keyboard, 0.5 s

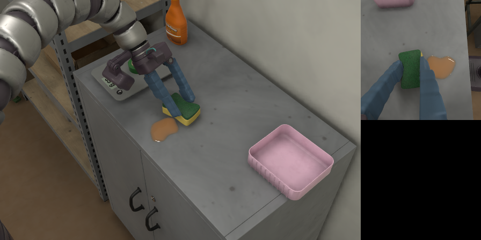R -39 932 843, 47 80 -39, -64 0 -76, 46. Camera 969, -2 75 66, 100 3 0

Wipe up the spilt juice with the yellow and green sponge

> f10 w1 x1
